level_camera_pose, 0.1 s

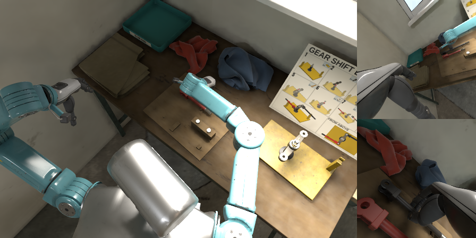R 67 985 621, 1 100 -1, 70 0 71, 9, tips 15 32 125, 24 56 125, 6 56 125. L -334 671 395, 0 100 0, -24 0 -97, 96, tips 15 12 123, 21 -106 124, 4 -106 125. Base. Camera 1830, -5 89 45, 100 5 0
R517746405501600499570500571009t500500500i500500500m500500500 L417668349500600500476500403096t500500500i500500500m500500500 B500500500

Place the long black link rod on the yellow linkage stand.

R517745405501600499570500571000t502520493i498491496m499491496
